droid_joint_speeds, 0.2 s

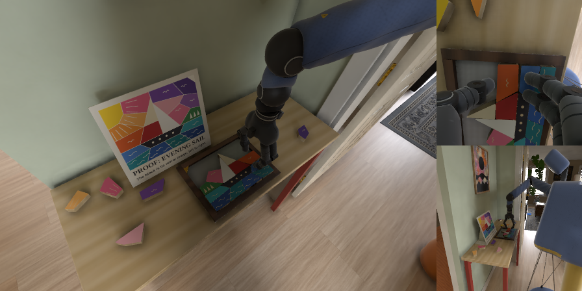R joints 112 36 -124 126 -64 2 -27, 602 -172 51, 0 0 -100, -93 -37 0, 45, tips 0 -35 177, 15 33 178, -15 33 178. Torso joints 679. Base. Camera 249 84 629, 57 -21 -80, -26 -96 7

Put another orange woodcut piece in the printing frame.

[0.14, 0.10, 0.06, 0.00, -0.09, 0.18, 0.00, 0.70, 0.000, 0.000, 0.000, 0.000, 0.000, 0.000, 0.000, 0.000, 0.000, -0.001, 0.000, 0.000, 0.00]
